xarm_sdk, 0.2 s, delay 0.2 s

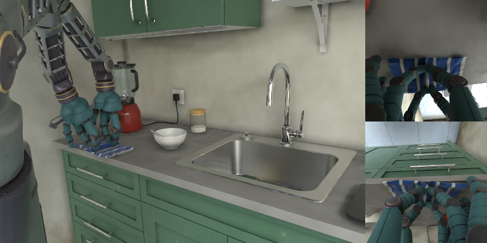R 643 462 941, 35 -1 -94, 4 100 0, 0, tips 0 -18 233, 37 134 228, 0 9 236, -37 133 228. L 739 453 940, 1 -1 -100, -15 -99 1, 0, tips 0 16 232, 37 -142 223, 0 -12 235, -37 -143 222. Camera -82 -665 1332, 75 62 -23, 63 -78 -4
right.set_servo_cartesian([643.2, 461.5, 941.2, 179.9, 20.6, 177.6])
right.set_gripper_position(0)
right.move_thumb(0.0, -18.1, 232.7)
right.move_index(36.8, 133.8, 227.7)
right.move_middle(0.0, 9.1, 235.9)
right.move_ring(-36.8, 133.1, 227.6)
left.set_servo_cartesian([739.0, 453.3, 939.8, 179.7, -0.4, -8.6])
left.set_gripper_position(0)
left.move_thumb(0.0, 15.9, 231.8)
left.move_index(36.8, -142.4, 222.8)
left.move_middle(0.0, -12.1, 234.6)
left.move_ring(-36.8, -142.7, 222.4)

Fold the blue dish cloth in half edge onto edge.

right.set_servo_cartesian([642.8, 463.1, 954.3, 179.6, 20.5, 177.5])
right.set_gripper_position(2)
right.move_thumb(0.0, 5.9, 221.7)
right.move_index(36.9, 123.9, 232.6)
right.move_middle(0.0, -25.9, 216.9)
right.move_ring(-36.9, 124.1, 232.6)
left.set_servo_cartesian([738.9, 454.3, 953.2, 180.1, -0.4, -8.1])
left.move_thumb(0.0, -7.5, 221.0)
left.move_index(36.9, -127.3, 231.2)
left.move_middle(0.0, 22.9, 216.7)
left.move_ring(-36.9, -125.9, 231.6)
